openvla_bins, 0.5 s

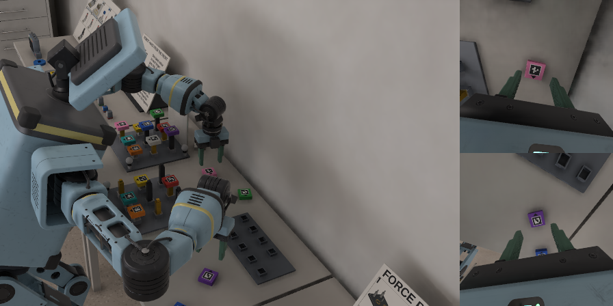R -53 267 1433, -6 83 55, 92 26 -30, 57. L -69 26 1875, -6 83 55, 94 -14 32, 58. Base. Camera 1114, 6 -83 -55

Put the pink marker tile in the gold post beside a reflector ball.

128 128 128 128 128 128 133 126 138 133 128 128 128 135 128 128 128
